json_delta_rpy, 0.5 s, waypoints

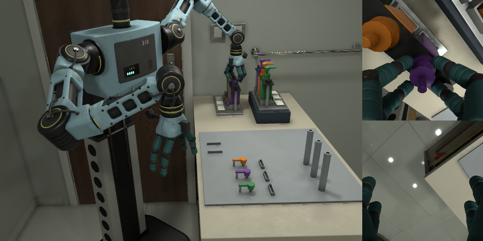R 471 -231 247, 0 0 -100, 0 100 0, 112, tips 19 -66 131, 19 66 131, -19 66 131, -19 -66 131. L 157 630 171, 0 0 -100, 99 -12 0, 23, tips 19 20 131, 19 -19 131, -19 -20 131, -19 20 131. Base. Camera 980 -804 720, -58 69 -43, 78 63 -4

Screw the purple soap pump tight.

{"right": {"position": {"x": 0.0, "y": -0.2, "z": 0.0}, "rotation": {"roll": 0.1, "pitch": 0.0, "yaw": 0.0}}, "left": {"position": {"x": 0.1, "y": 0.0, "z": -0.1}, "grip": 0.04, "thumb": {"thumb_x": 0.0, "thumb_y": -9.1, "thumb_z": 0.8}, "index": {"index_x": 0.0, "index_y": 10.2, "index_z": 0.0}, "middle": {"middle_x": 0.0, "middle_y": 8.0, "middle_z": 0.8}, "ring": {"ring_x": 0.0, "ring_y": -8.7, "ring_z": 0.7}}}
